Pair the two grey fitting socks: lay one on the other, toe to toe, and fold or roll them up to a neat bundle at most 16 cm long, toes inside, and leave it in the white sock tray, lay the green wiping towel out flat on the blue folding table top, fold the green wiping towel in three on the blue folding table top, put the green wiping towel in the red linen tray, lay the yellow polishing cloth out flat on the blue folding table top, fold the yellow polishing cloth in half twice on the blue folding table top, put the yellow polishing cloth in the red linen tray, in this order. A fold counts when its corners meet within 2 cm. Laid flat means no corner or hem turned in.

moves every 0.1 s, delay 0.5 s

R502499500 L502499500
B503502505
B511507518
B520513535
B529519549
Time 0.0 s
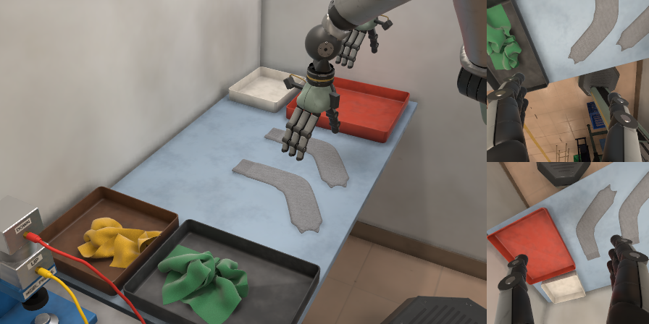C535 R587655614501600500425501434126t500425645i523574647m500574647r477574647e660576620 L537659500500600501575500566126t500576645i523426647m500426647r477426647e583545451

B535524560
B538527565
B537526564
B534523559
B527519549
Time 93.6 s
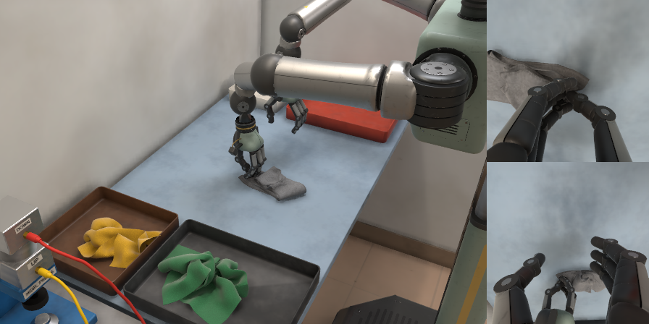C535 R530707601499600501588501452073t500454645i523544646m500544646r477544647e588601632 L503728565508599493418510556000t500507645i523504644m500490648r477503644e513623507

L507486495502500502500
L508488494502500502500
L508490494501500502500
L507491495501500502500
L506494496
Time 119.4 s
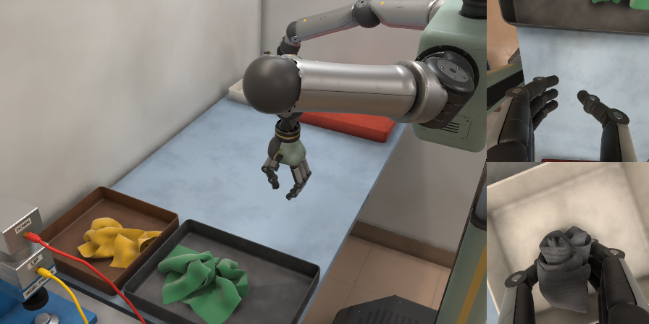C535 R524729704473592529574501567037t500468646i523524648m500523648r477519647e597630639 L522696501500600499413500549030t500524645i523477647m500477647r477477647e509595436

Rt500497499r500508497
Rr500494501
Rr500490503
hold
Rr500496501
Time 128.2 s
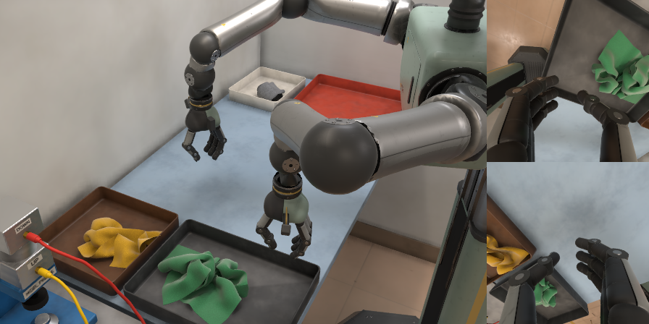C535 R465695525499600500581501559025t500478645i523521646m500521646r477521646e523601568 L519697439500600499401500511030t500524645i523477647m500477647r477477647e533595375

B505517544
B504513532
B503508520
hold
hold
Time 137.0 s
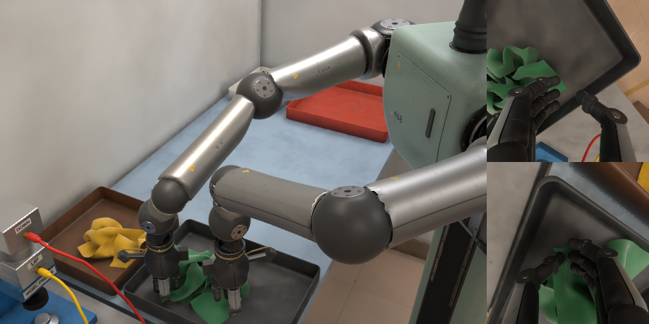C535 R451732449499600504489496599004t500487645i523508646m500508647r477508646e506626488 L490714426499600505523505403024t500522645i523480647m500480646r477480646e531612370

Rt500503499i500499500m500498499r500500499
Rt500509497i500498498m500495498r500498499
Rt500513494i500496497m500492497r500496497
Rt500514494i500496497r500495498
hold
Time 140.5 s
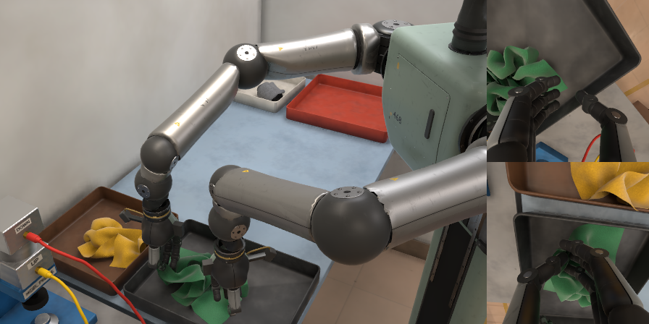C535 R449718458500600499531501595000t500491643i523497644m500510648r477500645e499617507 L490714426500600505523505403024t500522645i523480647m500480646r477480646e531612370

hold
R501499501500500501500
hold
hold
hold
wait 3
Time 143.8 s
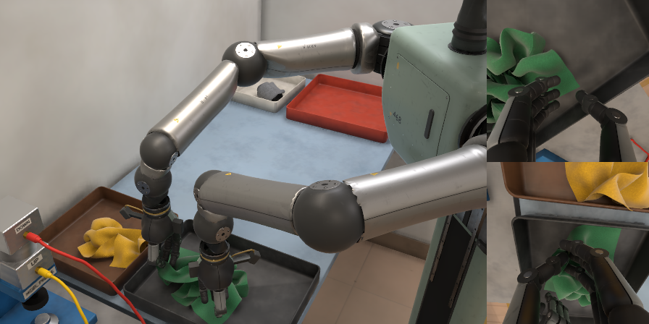C535 R449717458499600499532501595000t500491643i523497644m500510648r477500645e498616508 L482724432500600502523502403024t500522645i523480647m500480646r477480646e526619383

hold
L501500500
L501501500
L501504500
L501506500
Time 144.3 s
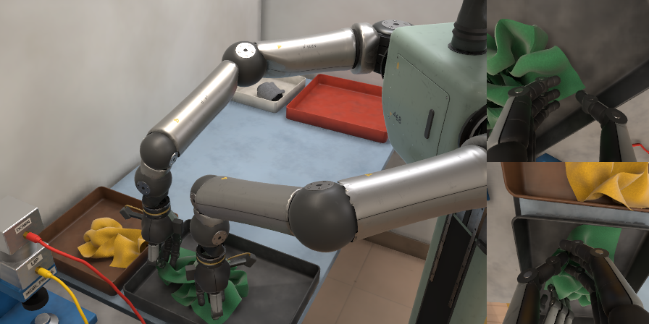C535 R449717458499600499532501595000t500491643i523497644m500510648r477500645e498616508 L480726433500600502523502403024t500522645i523480647m500480646r477480646e526620384

L501506500
L501506500
L502506500
L502505500
L501503500
hold
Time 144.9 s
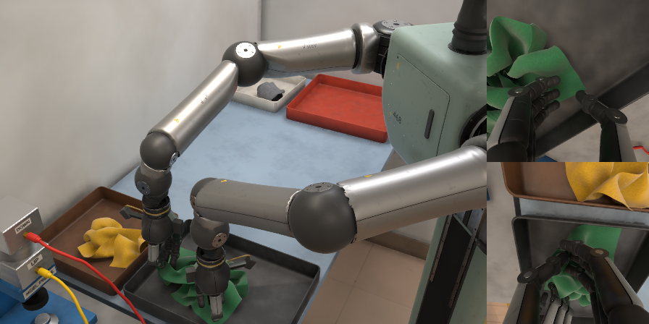C535 R449717458499600499532501595000t500491643i523497644m500510648r477500645e498616508 L480728433500600502523502403024t500522645i523480647m500480646r477480646e526622385

L501499500
hold
hold
hold
hold
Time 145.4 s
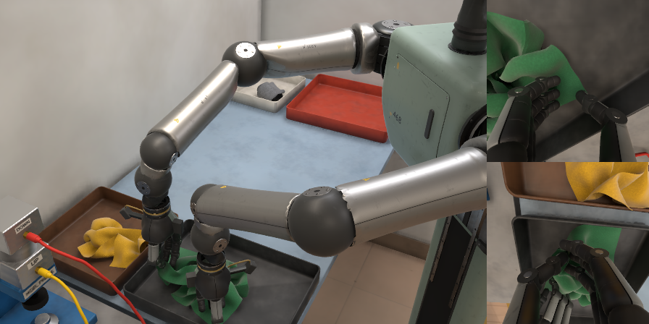C535 R449717458499600499532501595000t500491643i523497644m500510648r477500645e498616508 L480731433500600502523502403024t500522645i523480647m500480646r477480646e526624385

L501501500
L501502500
L501502500
L501503500
Lr500499500
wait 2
Li500501500
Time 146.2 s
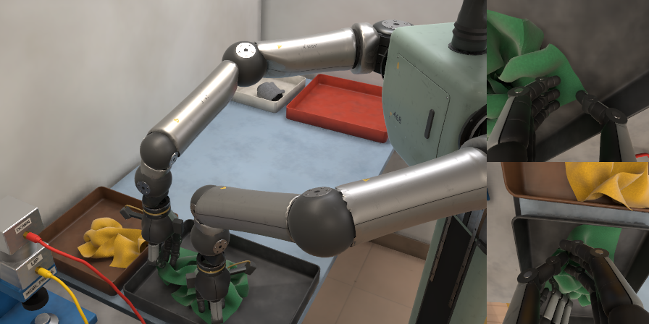C535 R449717458499600499532501595000t500491643i523497644m500510648r477500645e498616508 L480732433500600502523502403024t500522645i523480647m500480646r477480646e526624385

Lt500500501
Lr500499501
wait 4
Lt500501501i500500501
Lt500500501r500500501
Lt500496500i500503500m500503500r500504500
L501502500t500495500i500506500m500504500r500505500
Lt500494500r500506500
L502502501t500494500i500505500m500504500r500505500
Lt500494500i500505500m500504500r500505500
Lt500494500i500505500m500504500r500505500
Lt500494500i500505500m500504500r500505500
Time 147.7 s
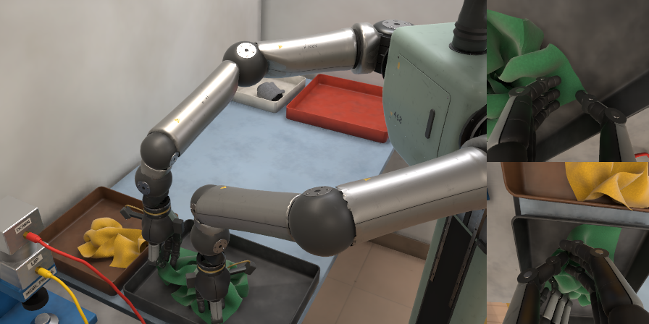C535 R449717458499600499532501595000t500492643i523497644m500510648r477500645e498616508 L480732433500600502523502403022t500521645i523481647m500481646r477482647e526624385

Lt500494500i500505500m500504500r500505500
Lt500494500i500505500m500504500r500505500
Lt500494500i500505500m500505500r500505500
Lt500494500i500505500m500505500r500505500
Lt500494500i500505500m500505500r500505500
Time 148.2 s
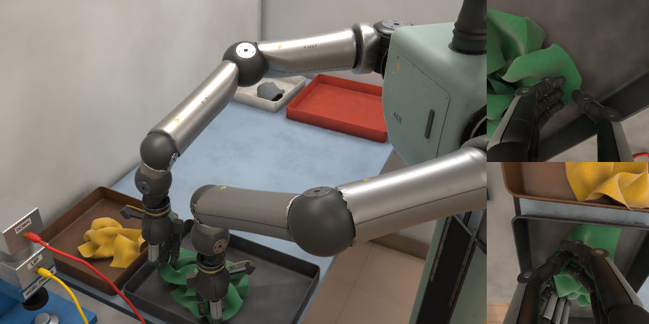C535 R449717458499600499532501595000t500492643i523497644m500510648r477500645e498616508 L480732433500600502523502403009t500513645i523489647m500487646r477489647e526624385

Li500505500m500506500r500506500
Lt500498499m500507499
Lt500493497i500502499m500506498r500504498
Lt500487494i500504498m500508496r500506497
Lt500482492i500506497m500510496r500508496
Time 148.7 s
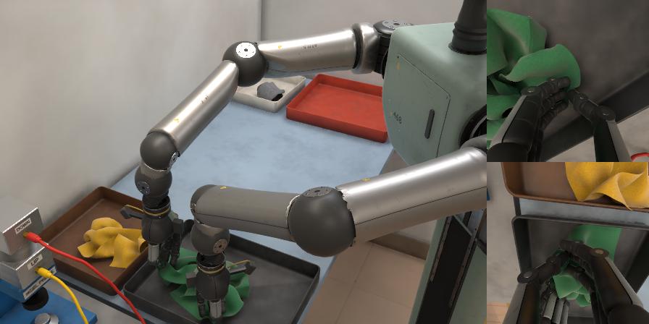C535 R449717458499600499532501595000t500492643i523497644m500510648r477500645e498616508 L480731433500600502523502403000t500507646i523496647m500490647r477495647e526624385

R502498501500501500500 L502501500500501500500t500484492m500510496
R501499500500500500500 L500500500500500500500
hold
hold
R502499501
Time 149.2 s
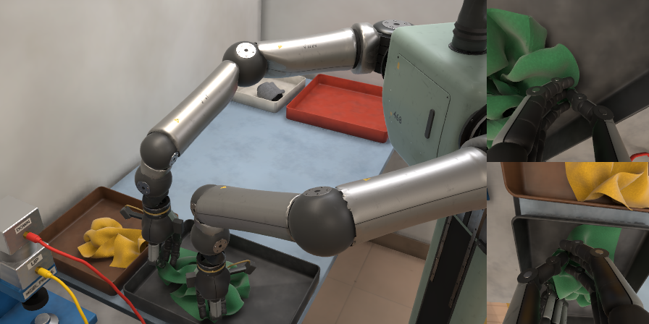C535 R449717458499600499532501595000t500492643i523497644m500510648r477500645e499616508 L481731433500600502522502403000t500503645i523502646m500492647r477500646e526624385

hold
hold
hold
hold
L501499501
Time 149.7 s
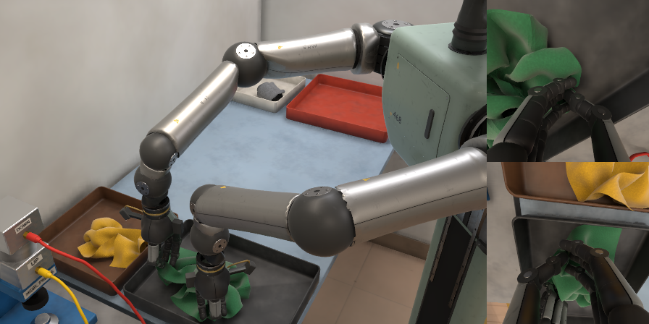C535 R449717458500600499532501595000t500492643i523497644m500510648r477500645e499616508 L480731433500600502522502403000t500502644i523504645m500492648r477502646e526624385

hold
L502498500
hold
L501498500
L501498500
hold
L501498500
L501496500
L501495500
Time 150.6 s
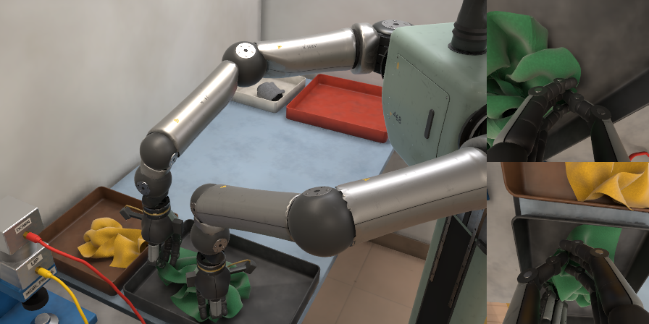C535 R449717458500600499532501595000t500492643i523497644m500510648r477500645e498616508 L480731433500600502522502403000t500500644i523505644m500491648r477504644e526623385

L501494500
L501494500
L501495500
L502495500
L501495500
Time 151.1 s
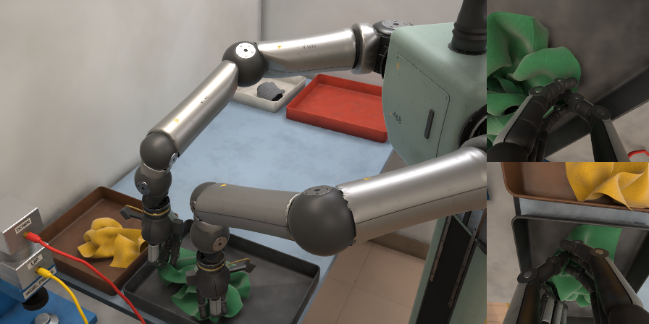C535 R449717458500600499532501595000t500492643i523497644m500510648r477500645e498616508 L480730433500600502523502403000t500500643i523505644m500491648r477505644e526623385

L501495500t500506502i500491503m500504499r500491503
L501494500
L501495500t500505501
hold
Lm500503499r500499500
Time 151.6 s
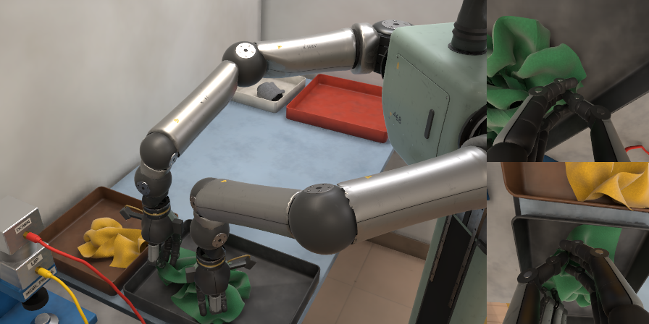C535 R449717458500600499532501595000t500492643i523497644m500510648r477500645e498616508 L480727433500600502522502403000t500500643i523505644m500491648r477505644e526621384

L501499501t500497498i500501499m500504498r500501499
Lt500495498i500502499m500504498r500502499
Lt500494498i500503499m500505498r500502499
Lt500493497i500503499m500506498r500503499
Lt500495498i500501499m500505498r500501499
Lt500498499i500499500m500504498r500499500
Lt500499499
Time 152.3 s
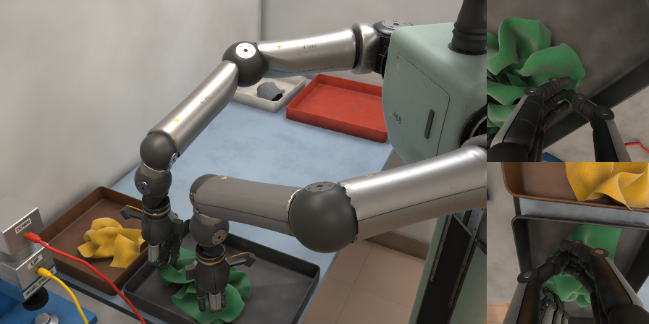C535 R449717458500600499532501595000t500492643i523497644m500510648r477500645e498616508 L480725433500600502522502403000t500503644i523499646m500493648r477499646e526620384

Lt500497499m500505498r500499501
Lt500495498i500501500m500506498r500501500
Lt500495497
Lt500497499i500501500m500505498r500501500
Lt500499499i500499500m500505498r500499500
Lt500498499r500499500
Lt500498499
Lt500496498i500501500m500506498r500501500
Lt500495498
hold
Lt500497499i500499500m500505498r500500499
Lt500499499m500504498r500499500
hold
Lt500497498m500505497
L501498500t500499499i500498500m500503498r500498500
L502497500t500508500i500490501m500495499r500490501
L502495499t500520501i500481501m500487499r500481501
L502494499t500523501i500478501m500481500r500477501
L502493500t500519501i500482501
L503493500
L503492499t500506500i500495500
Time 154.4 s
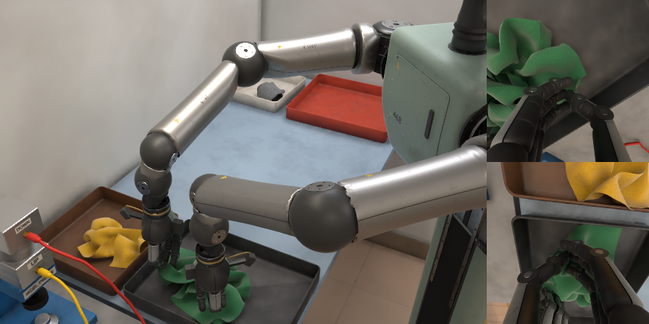C535 R449718458500600499532501595000t500492643i523497644m500510648r477500645e498616508 L480725433500600502522502403000t500505644i523496646m500492647r477496645e526620384

L502492498r500498500
L502493498
L502495499
L502497499
L502498500
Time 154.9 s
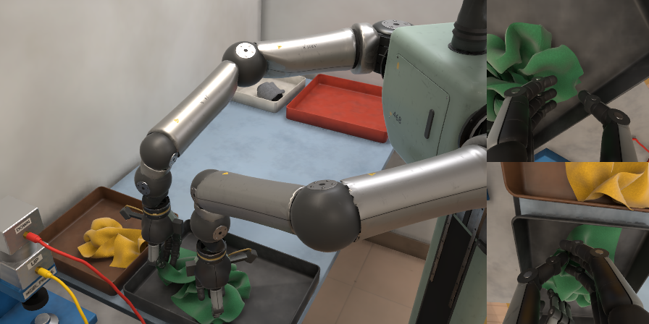C535 R449718458500600499532501595000t500492643i523497644m500510648r477500645e498616508 L481722433500600502522502403036t500527645i523474647m500474647r477474647e526618382

hold
hold
L501502501500499500500
L500504501500498500500
L499507501499497500500
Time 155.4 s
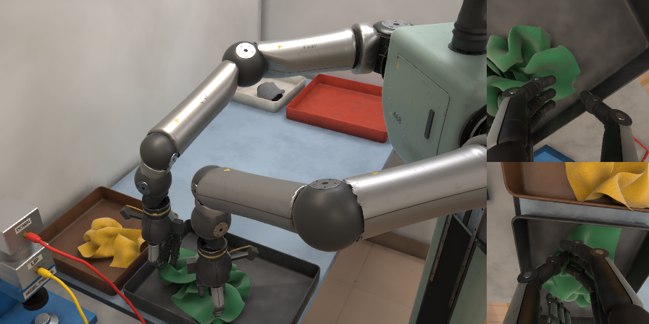C535 R449718458500600499532501595000t500492643i523497644m500510648r477500645e498616508 L481720432500600502523502403038t500529645i523473647m500473647r477473647e527617381

L499509501499496500500
L500510501499495500500
L500509501499495500500
L500507501499496500500
L500504501
L501502501500499500500
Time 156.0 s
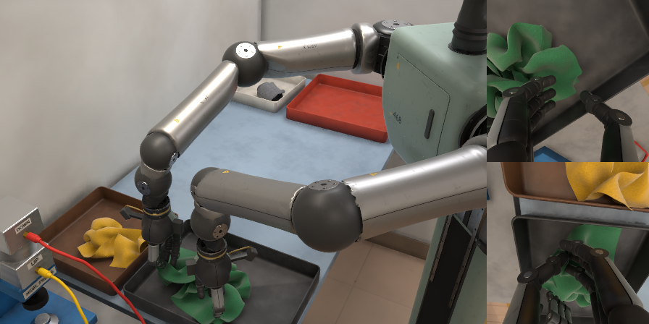C535 R449717458500600499532501595000t500492643i523497644m500510648r477500645e498616508 L481722432500600501526501403038t500529645i523473647m500473647r477473647e526619383

hold
hold
hold
L501501500
L502504501
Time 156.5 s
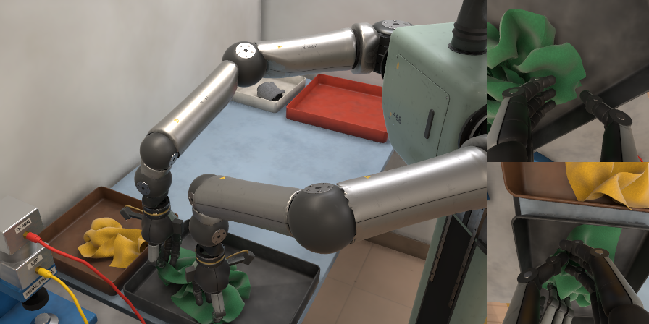C535 R449718458500600499532501595000t500492643i523497644m500510648r477500645e498616508 L480726433501600500532500405038t500529645i523473647m500473647r477473647e526622385

L502507501
L502509501
L501507501
L501505501
hold
L501500500
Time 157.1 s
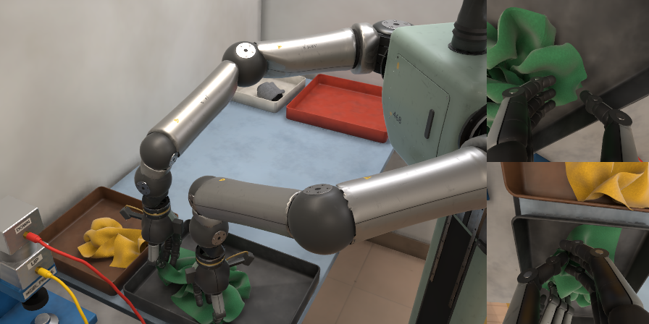C535 R449717458500600499532501595000t500492643i523497644m500510648r477500645e498616508 L481728433501600500533500405038t500529645i523473647m500473647r477473647e526623385

hold
hold
hold
hold
L501500500
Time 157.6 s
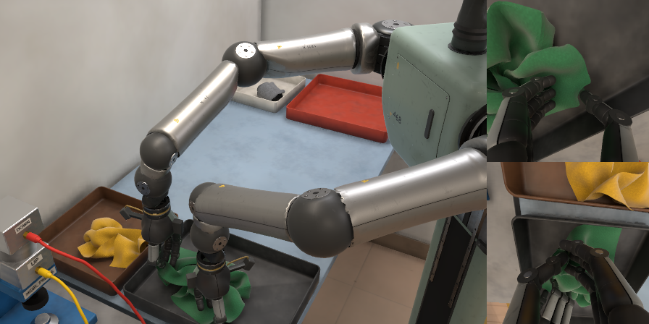C535 R449717458500600499532501595000t500492643i523497644m500510648r477500645e498616508 L480731433501600500533500405038t500529645i523473647m500473647r477473647e526625386

L501501500
L502502500
L502502500
hold
hold
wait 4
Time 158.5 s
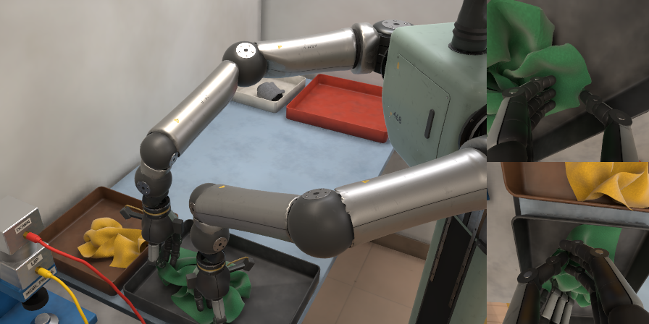C535 R449717458500600499532501595000t500492643i523497644m500510648r477500645e498616508 L480732433500600501533500406038t500529645i523473647m500473647r477473646e526625386

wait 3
Lm500499499
Lt500498500i500502500m500502500r500502500
Lt500495500i500505500m500505500r500505500
Lm500504500
Lt500495500i500505500m500505500r500505500
Lt500495500i500505500m500505500r500505500
Li500505500
L501502500t500496500i500505500m500505500r500504500
Lt500496500i500505500m500505500r500504500
Lt500496500i500505500m500505500r500504500
Lt500496500i500504500m500505500r500504500
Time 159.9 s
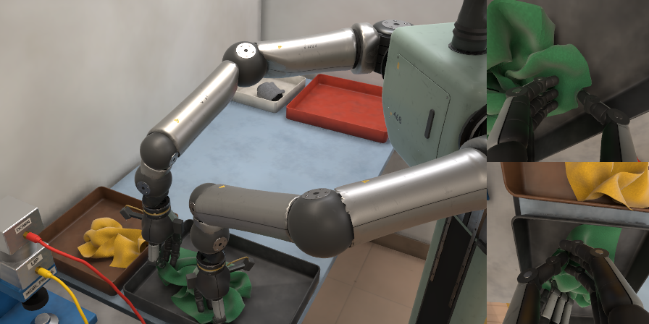C535 R449717458500600499532501595000t500492643i523497644m500510648r477500645e498616508 L480732433501600500533500405027t500524645i523479646m500479646r477479646e526625386

Lt500496500i500504500m500505500r500504500
Li500504500m500505500r500504500
L502501499t500496500i500504500m500505500r500504500
Li500504500m500504500r500504500
Lt500497500i500504500m500505500r500504500
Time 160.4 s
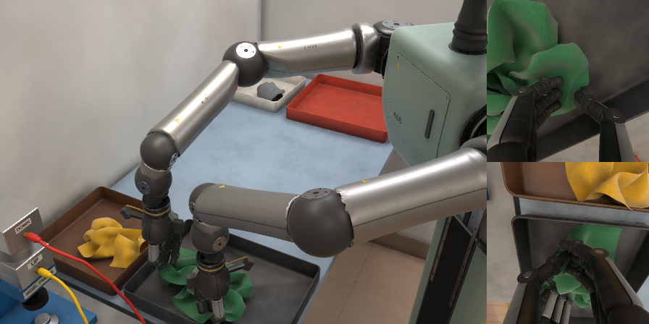C535 R449717458500600499532501595000t500492643i523497644m500510648r477500645e498616508 L480732434501600500533500405015t500518644i523486646m500485646r477484646e526625386

L502502500t500497500i500504500m500505500r500504500
Lt500497500i500504500m500505500r500504500
Lt500496500i500504500m500505500r500504500
Lt500501500i500504500m500505500r500504500
Li500505500m500501499r500505500
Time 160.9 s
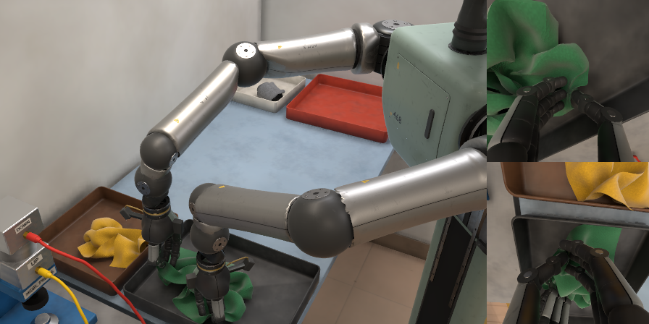C535 R449718458500600499532501595000t500492643i523497644m500510648r477500645e498616508 L480732433501600500533500405005t500514644i523491646m500492646r477489646e526625386

Li500505500m500500499r500505500
L502502499r500505500
Li500500499m500501500r500500499
Lt500496499i500501499m500503499r500501499
Lt500493498i500502499m500505499r500502499
Li500503499r500503499
Lt500493498
